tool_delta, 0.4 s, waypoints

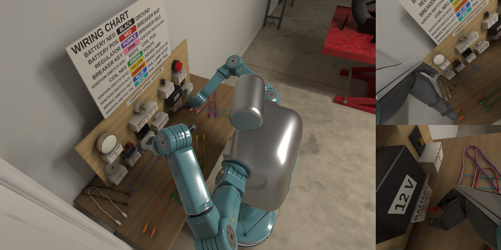R -113 1066 991, -80 59 -3, 40 57 71, 17, tips 15 25 124, 15 68 126, 6 44 75. L -147 644 381, 0 100 0, 87 0 -49, 96, tips 15 12 123, 21 -106 124, 4 -106 125. Base. Camera 1927, -5 78 62, 100 6 0

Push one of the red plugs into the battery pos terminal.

R514506499516466483496t500502500i500499500m500499499 L500500500 B500500500
